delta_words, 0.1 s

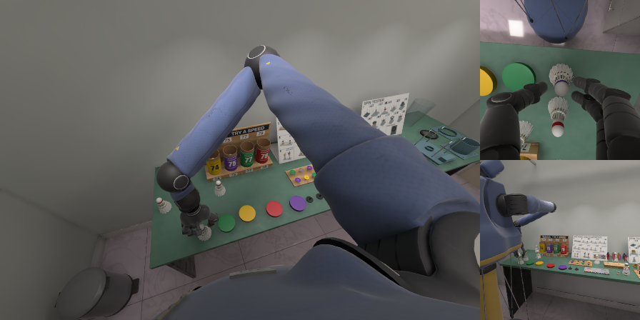R -168 722 248, 0 100 0, -95 0 -30, 45, tips 0 -35 176, 15 32 178, -15 33 178. Base. Camera 812, 0 75 66, 100 0 0

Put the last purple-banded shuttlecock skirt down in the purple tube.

R right 0 close 5t500505500i500496500m500495500 B500500500
